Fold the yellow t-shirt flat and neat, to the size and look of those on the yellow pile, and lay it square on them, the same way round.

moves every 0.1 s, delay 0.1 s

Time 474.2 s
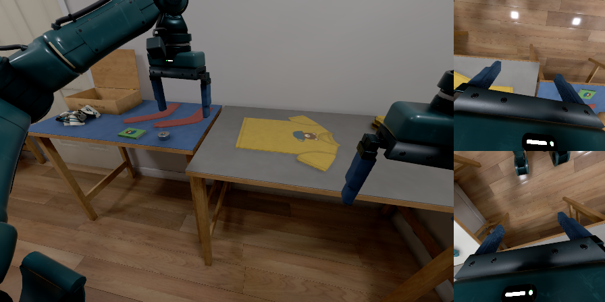C534 R556547288500600499406500535110e617525259 L475540355500600500406500534110e418518320 E520534

hold
E490500
E464501
E432502
E408503
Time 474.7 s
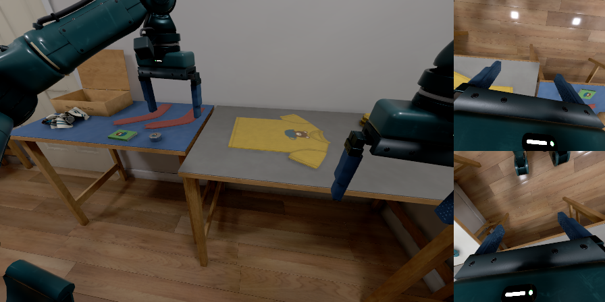C534 R552547292500600499404500528110e614525268 L466540353500600500404500527110e411518314 E516534

E403503
E421502
hold
hold
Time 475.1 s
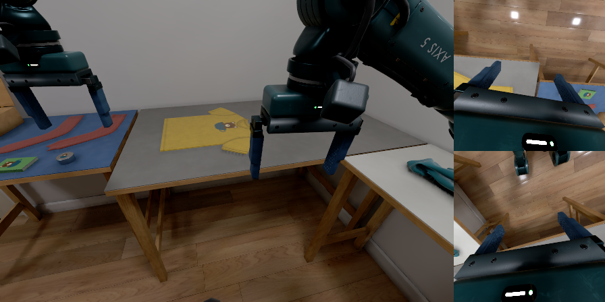C534 R523546307500600499401500488110e590525309 L420540330500600500401500488110e385518273 E493534

hold
hold
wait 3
E501505
E506526
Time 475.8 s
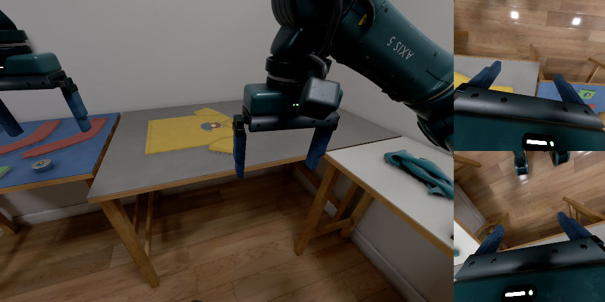C535 R521546308500600500401500486110e588525311 L418540328500600500401500485110e384518270 E492534

E514558
E522590
E527608
E526605
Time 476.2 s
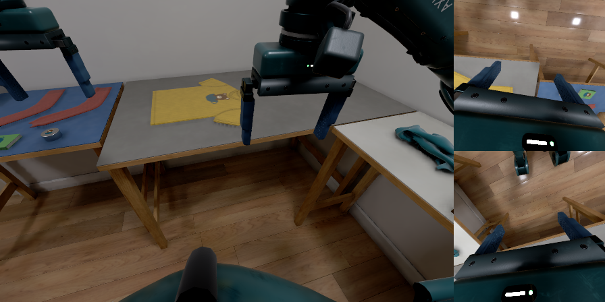C545 R525542309500600500400500491110e592521309 L422536334500600500401500490110e386514277 E494545

E521582
hold
hold
hold
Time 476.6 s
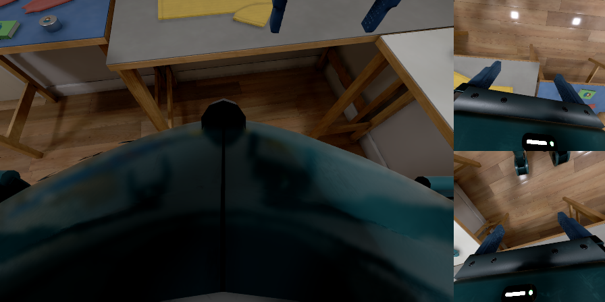C568 R533536313500600499400500501110e600515306 L433530348500600500400500500110e391507296 E500568

hold
hold
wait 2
R501500501500504500500
R502500502500508500500e505493495
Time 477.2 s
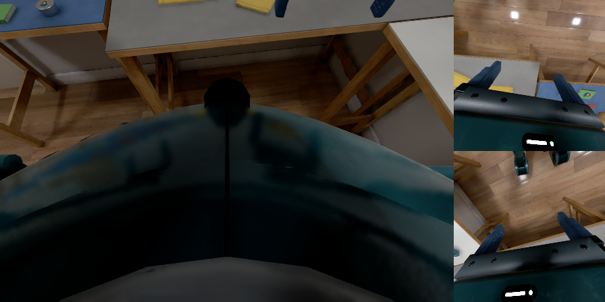C569 R533536313500600499400500502110e600514306 L434530349500600500400500500110e392507296 E500569

R502500503500510500500e507487492
R502500504500511500500e507486491
R502501504500512500500e507486490
R503501504500513500500e507485489
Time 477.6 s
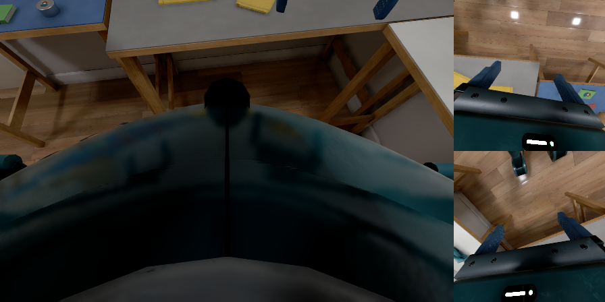C569 R534536314500600500401500515110e602510303 L434530349500600500400500500110e392507296 E500569

R503500505500514500500e506485490
R503500505500515500500e506486490
R503501505500516500500e505487490
R503501505500516500500e504491492
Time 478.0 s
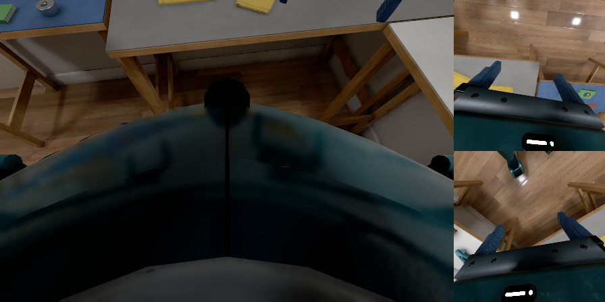C569 R535536316500600499406501535110e605504299 L434530349500600500400500500110e392507296 E500569

R504500506500517501500
R504500506500517500500
R504500506500518500500
R504501506500518500500
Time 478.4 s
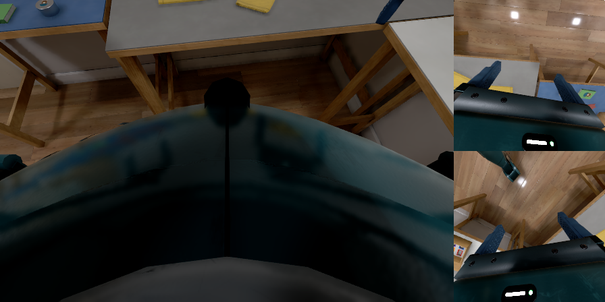C569 R537536318500600499418500557110e606501296 L434529349500600500400500500110e392507296 E500569

R504501507500519500500
R504501507500519500500
R504500506500519500500
R504500506501518500500
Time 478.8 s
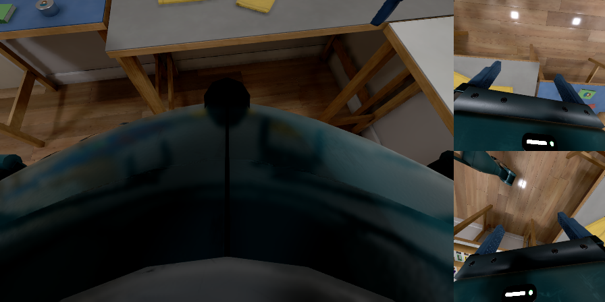C569 R539537321500600499440501580110e607501295 L434529349500600500400500500110e392507296 E500569

R504501506501518500500e502495496
R504501506500518500500
R504501506500518500500
R504501506500518500500
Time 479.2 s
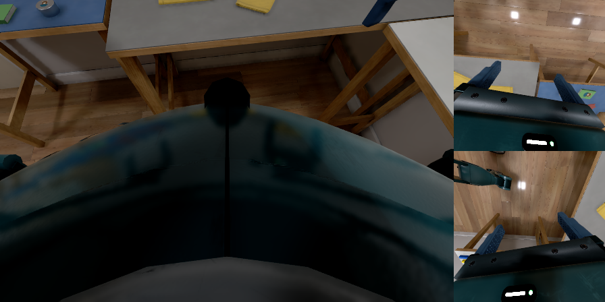C569 R541537324500600500463500593110e608500294 L434530349500600500400500500110e392507296 E500569

R504500506500517500500
R503500506500517500500
R503500505500516500500
R503501505500515500500
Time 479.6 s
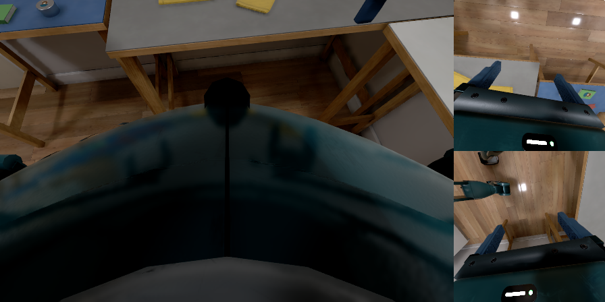C569 R542538326500600500488500599110e608500294 L434530349500600500400500500110e392507296 E500569

R503501505500514500500
R503500505500514500500
R503500504500513500500
R503501504500511500500
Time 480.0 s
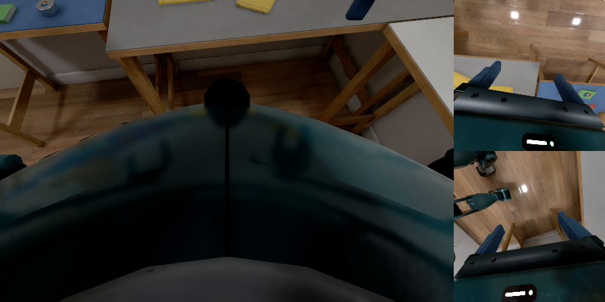C569 R544538328500600500510500600110e608500293 L434530349500600500400500500110e392507296 E500569

R502501503500510500500e500496497
R501500503500509500500
hold
R501500501
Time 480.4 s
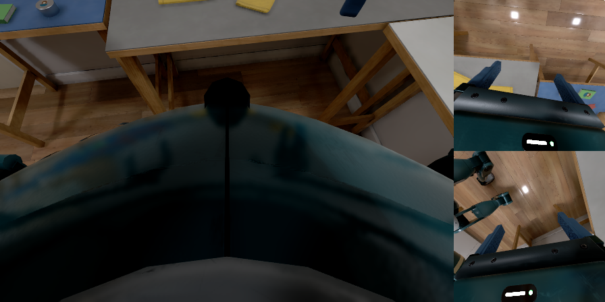C569 R544538330500600500522500597110e608498292 L434530349500600500400500500110e392507296 E500569

hold
hold
E499498
E491482
E477453
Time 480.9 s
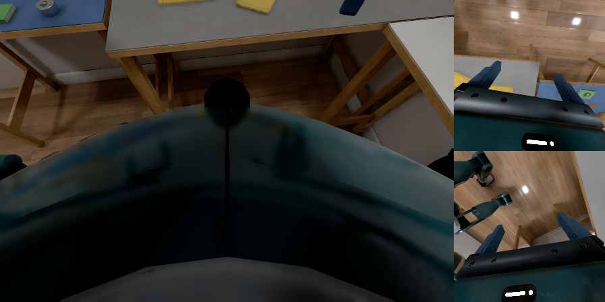C568 R544538330500600500523500597110e608498293 L433530348500600500400500500110e392507296 E500568

E462422
E453403
E454404
E465427
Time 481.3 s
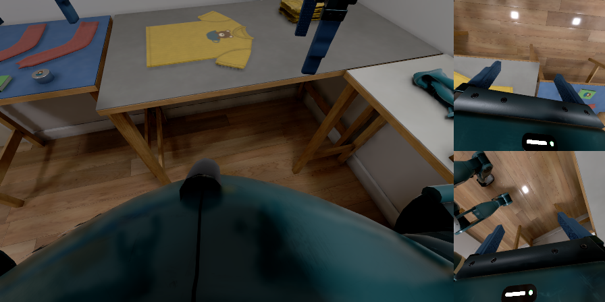C554 R532542330500600500510500599110e600502301 L420533334500600500401500487110e385511277 E493554

hold
hold
hold
hold
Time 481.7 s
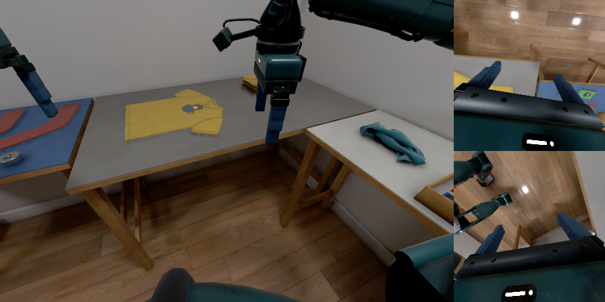C539 R520546330500600500498500600110e591507309 L408538320500600500403500475110e380516259 E486539

hold
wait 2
B502500500
B508498502
R500500500500501500500 B517496503
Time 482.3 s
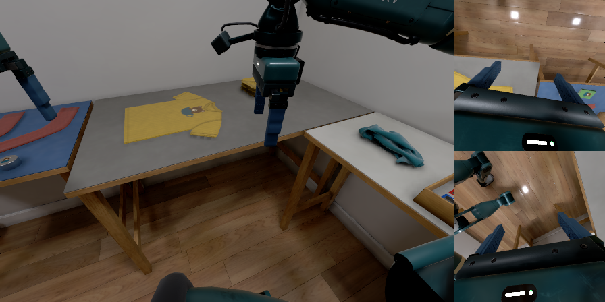C539 R520546330500600500498500600110e591507309 L408538320500600500403500475110e380516259 E486539

R500501501 B527493505
R500501501500500500500 B535492507
B543490509
B550489510
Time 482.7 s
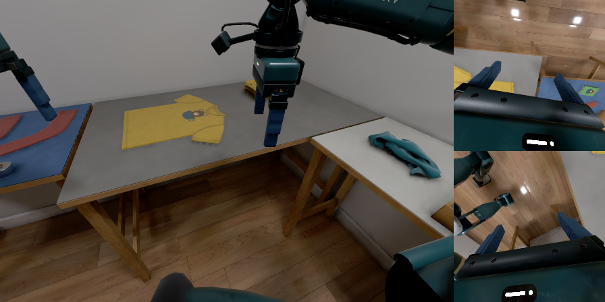C539 R520546330500600500498500600110e591507310 L408538320500600500403500475110e380516259 E486539

B556487511
B561486512
B565485512
B568485513
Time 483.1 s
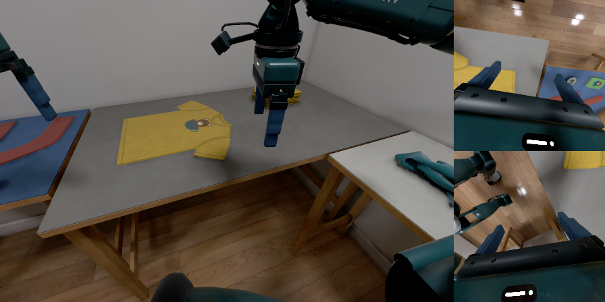C539 R520546330500600500498500600110e591507305 L408538320500600500403500475110e381516256 E486539

B569484513
B569484514
B568485513
B565485513
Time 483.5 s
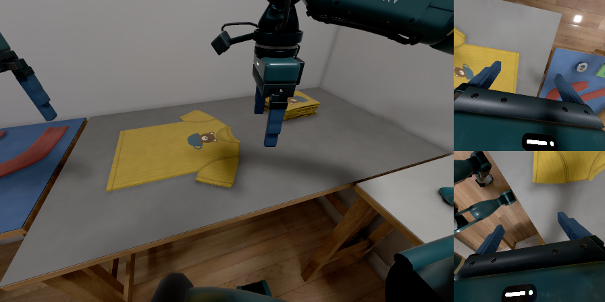C539 R520546329500600500498500600110e591507309 L408538320500600500403500475110e380516259 E486539

B562486512
B557487511
B552488510
B545489509
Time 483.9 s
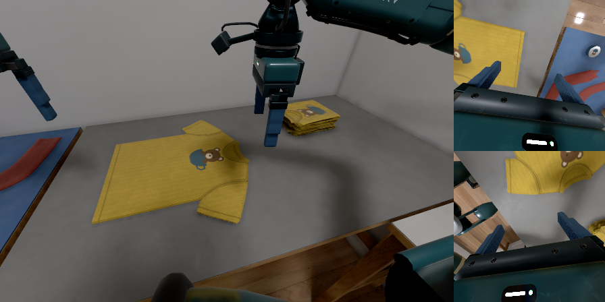C539 R520546329500600500498500600110e591507306 L408538320500600499403500475110e381516256 E486539

B538491508
B529494506
B520496504
B511497502
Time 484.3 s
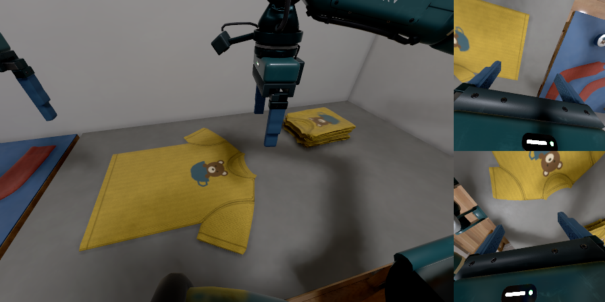C539 R520547329500600500498500600110e591507308 L408538320500600499403500475110e381516257 E486539

hold
hold
hold
hold
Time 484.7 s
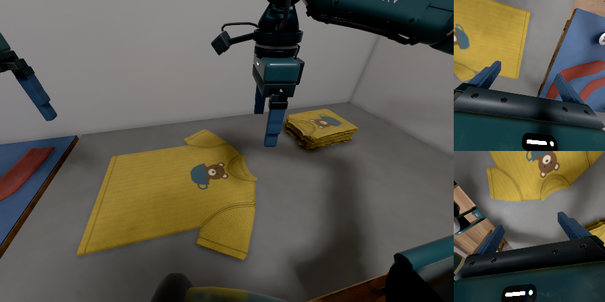C539 R520546329500600500498500600110e591507309 L408538320500600500403500475110e380516259 E486539

hold
hold
R499503503500499500460 L500504502500497500460
R497507507500499500460 L500508505500493500460e501498501
R496509510500499500460 L501511507500490500460e501495499
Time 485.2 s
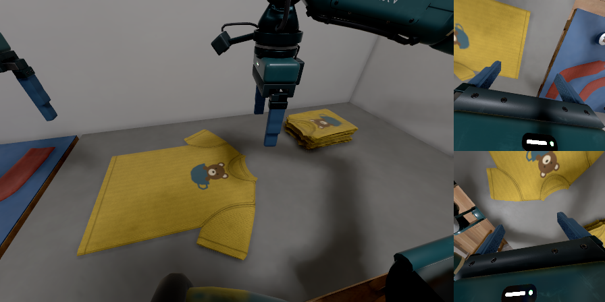C539 R520547330500600500498500600099e590508310 L408539320500600500404500472105e381516259 E486539

R496510511500499500460 L501511508500489500460e502493498
R496511512500498500464 L500513508500489500460e502494500
R495512513500498500500 L500514509500488500468e502498502
R494512514500498500500 L500515510500486500500e502502504
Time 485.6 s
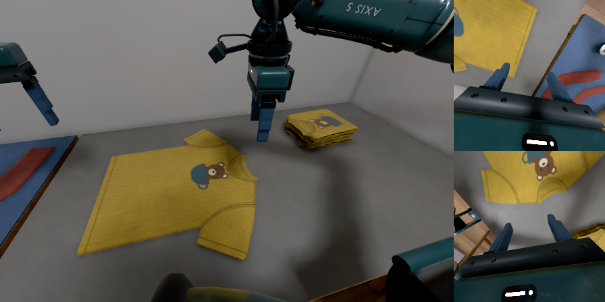C539 R518552335500600500496500600063e588510312 L408545324500600499410499457069e381514259 E486539

R494514515500498500500 L501516511500486500500e502504505
R494514516500498500500 L501517511500485500500
R494514516500498500500 L501518511500484500500
R494515516500497500500 L500518512501484500500
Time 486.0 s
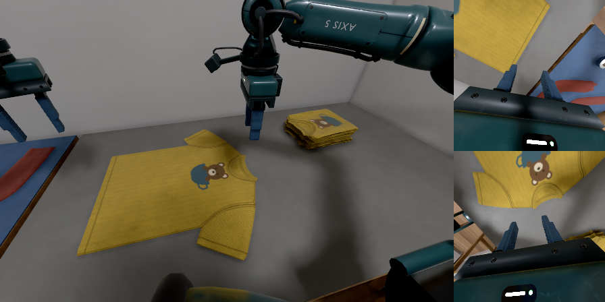C539 R516557341500600500493500600050e585511314 L408551328500600499419499441050e382515261 E486539

R494516517 L500519512501484500500
R494516518501498501500 L501519512500483500500
R493516518501497501500 L501520512500483500500
R493516518500497500500 L501519513500483500500
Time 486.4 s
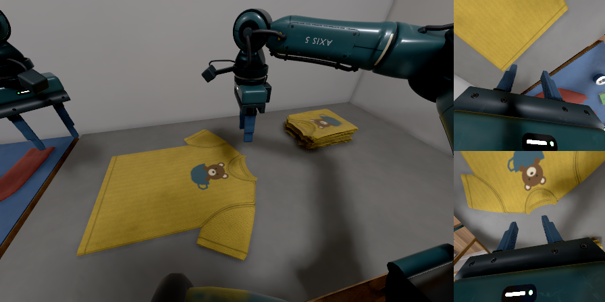C539 R513563348500600500490500599050e582515317 L409559333500600499436499423050e383518264 E486539

R493516517500497500500 L500519513500483500500
R493516518 L500520513500482500500
R493517518500498500500 L501520512501482500500
R494516518500497500500 L501519512501483500500e505503507
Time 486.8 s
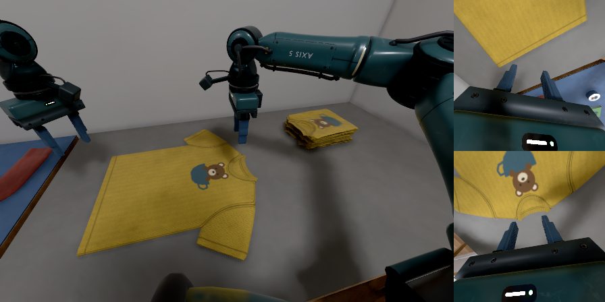C539 R510571357500600500485500599050e575520321 L409568339500600499461499408050e386522269 E486539

R494516517501497500500 L500519512500484499500e506504509
R494515517501498500500 L500517512500484500500e506509510
R493515516500498500500 L501518511500484500500
R494514516500498500500 L501517511501485500500
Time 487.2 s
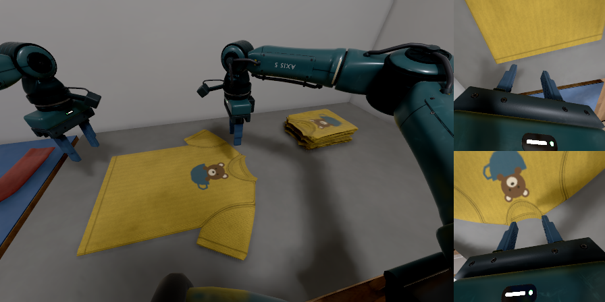C539 R508578364500600500481500598050e570523323 L409576344500600499485499401050e388525273 E486539

R494514515500498500500 L501517511501486500500
R494513514500498501500 L500516510500486500500
R495512513501498501500 L500515509500487500500
R496511512501498500500 L501513509500488500500
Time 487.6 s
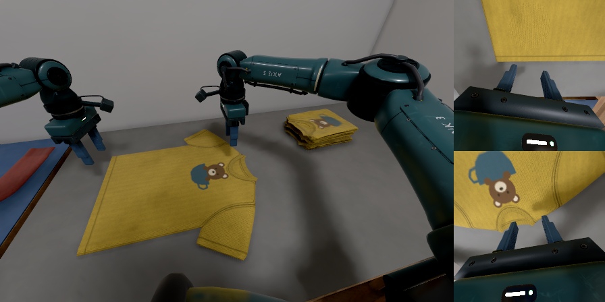C539 R505584370500600499478500598050e564527324 L409583348500600500506500400050e391528276 E486539

R496511512 L500512508500489500500
R496509511500499500500 L501511507500490500500
R497508508500499500500 L500509506500492500500
R498504504 L500505503500495500500
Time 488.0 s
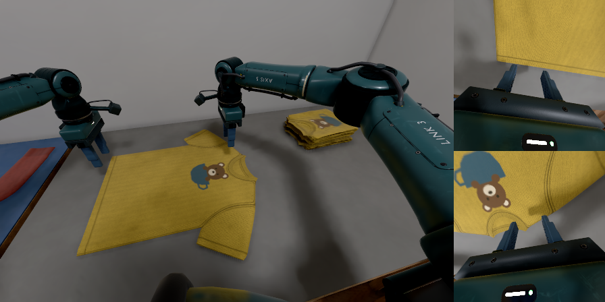C539 R504588375500600500476500597050e559529325 L410588351500600500522500402050e394530279 E486539

L500502501
R500500501
hold
hold
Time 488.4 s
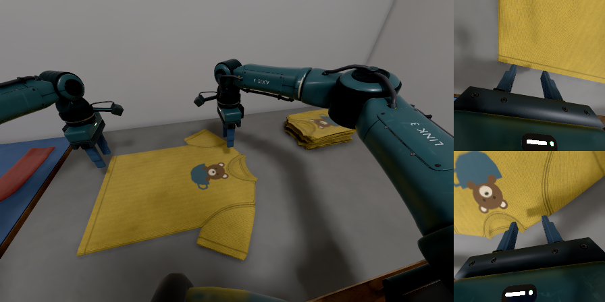C539 R503589376500600500476500597050e559530325 L409589352500600500525500403050e394531279 E486539

R501506500 L500506501
R502512501 L500512502
R503517503 L500517502
R503518503 L499518503501500500500
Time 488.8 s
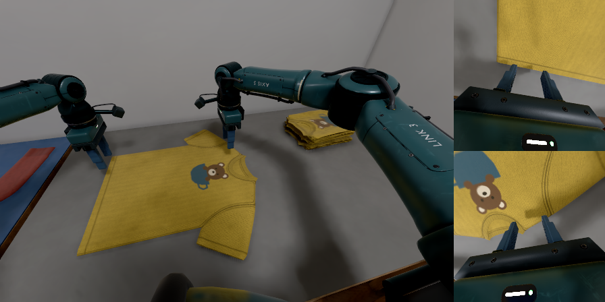C539 R504591376500600500476500597050e559531325 L409591352500600499524500403050e394532280 E486539

R502516503 L499517502
R502514502500499500500 L500514502
R501508501 L501508501
hold
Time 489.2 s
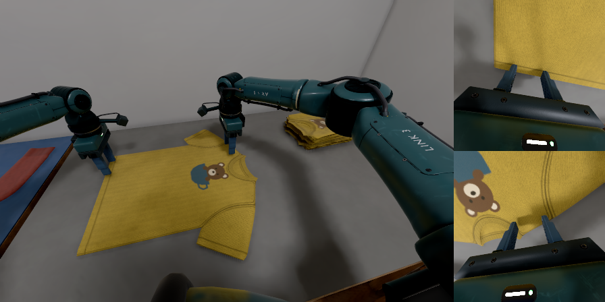C539 R505598377500600500476500597050e559535326 L409598353500600500524500403050e394536280 E486539

L500500500
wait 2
R500501500 L500501500
R500503500 L500502500
R500504500 L500503500
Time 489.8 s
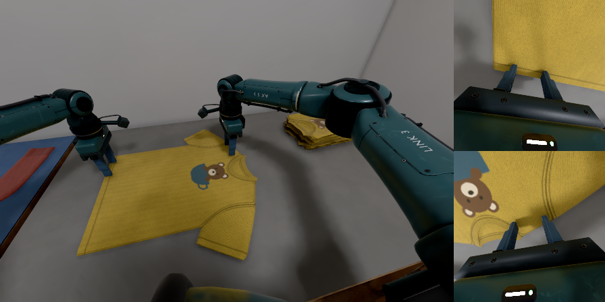C539 R505599377500600500475500597050e559535326 L409599353500600500524500403050e395536280 E486539

R500504500 L500503500
R500504500 L500503500
R500504500 L500504500
R500503500 L500504500
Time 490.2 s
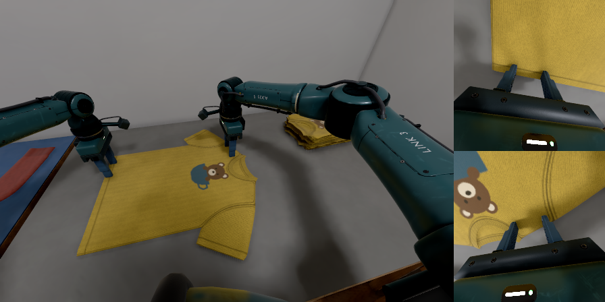C539 R505601377500600500475500597050e559536326 L409600353500600500524500403050e395537280 E486539

R500503500 L500503500
L500503500
hold
hold
R500503500
hold
R500504500 L500504500
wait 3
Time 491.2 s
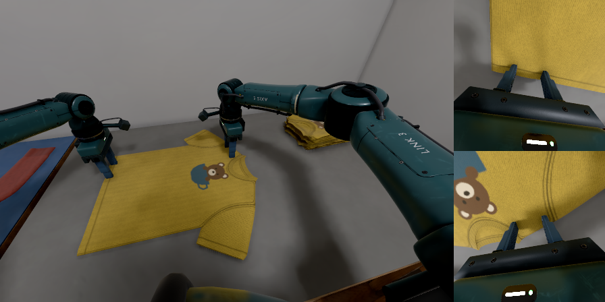C539 R505601377500600500475500597050e559536326 L409601354500600501524501403050e395537281 E486539

R500504500500500500490 L500504500500501500490
R500504500500500500490 L500504500500501500490
L500504501500500500490
R500504501500500500503 L499504501500500500503
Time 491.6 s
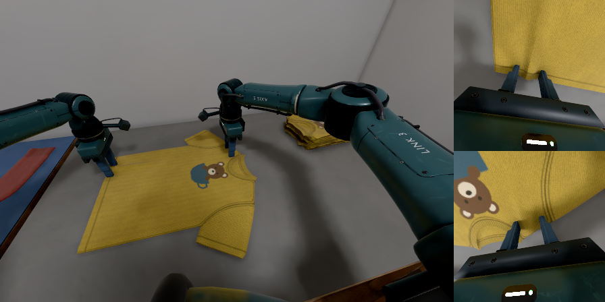C539 R505601377500600500475500597040e559536326 L409601354500600501524501403034e395537281 E486539

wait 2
L500504499
R500505500
R500505500500500500490 L500504499499500500490
R500504500500500500490 L500504500499500500490
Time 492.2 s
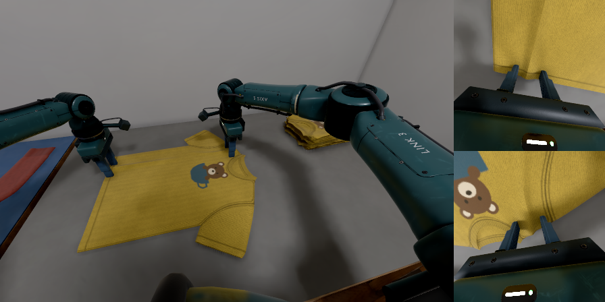C539 R505601377500600500475500597043e559536326 L409601354500600501524501403043e395537281 E486539

L500504500500500500496
R500504501500500500504 L499504500500500500504
R500504501500500500496 L499504500500500500493
L500505500499500500490
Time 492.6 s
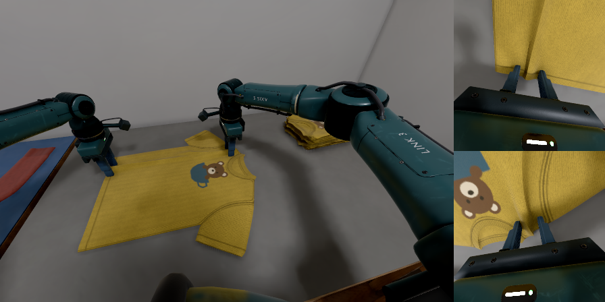C539 R505601377500600500475500597034e559536326 L409601354500600501524501403037e395537281 E486539

R501505500500500500490 L500504500500500500494
L500504500500500500504
R501504501500500499503
hold
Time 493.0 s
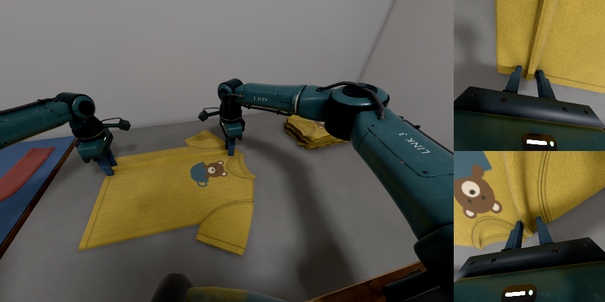C539 R505601377499600500475500597029e559536326 L409601354500600501524501403032e395537281 E486539

hold
R500505500
hold
hold
R501504500 L500505500
hold
hold
R500505500
L500504500
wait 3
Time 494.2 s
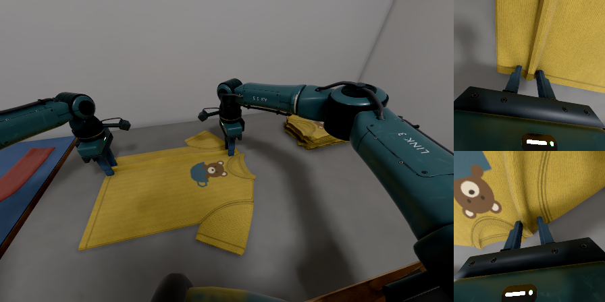C539 R505601377500600500475500597031e559536326 L409601354500600501524501403032e395537281 E486539

R500504500
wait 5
R500505500
hold
hold
hold
hold
R500504500
hold
hold
hold
hold
R500505500
hold
hold
hold
hold
R500504500
hold
hold
hold
hold
R500505500
hold
hold
hold
hold
R500504500
R500504500500500500490 L500505500500500499490
R500505500500500500490 L500504499500500499490
L500504499499500500490
R501504501500500500504 L499504500499500500503
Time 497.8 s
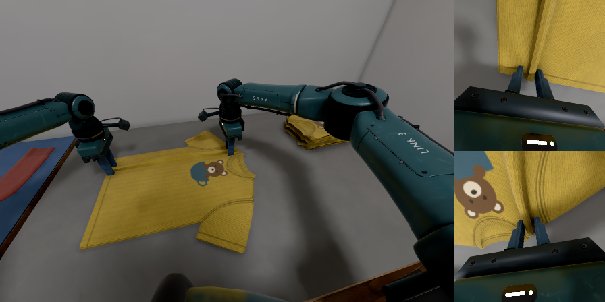C539 R505601377500600500475500597021e559536326 L409601354500600501524501403022e395538281 E486539

R501504501500500500496 L499505501500500500496
hold
L499504500
hold
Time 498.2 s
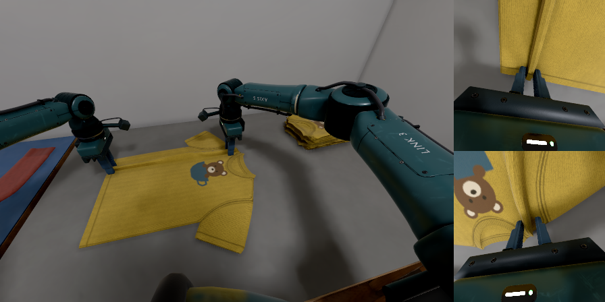C539 R505601377500600501475499597025e559536326 L409601354500600501524501403018e395538281 E486539

R501505500499500500490
hold
hold
R500504501500500500503 L500504500499500500504
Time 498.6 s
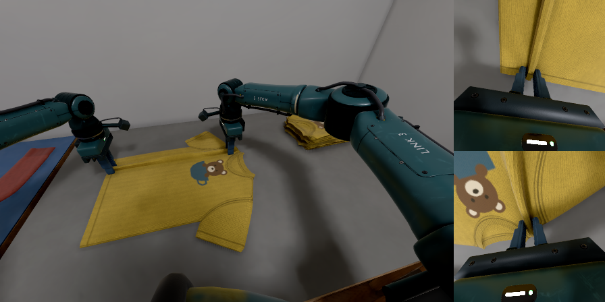C539 R505601377500600500475500597016e559536326 L409601354500600501524501403018e395538281 E486539

R500504501500500500495 L500505500499500500492
L500505500500500500490
L499504500
R500505500
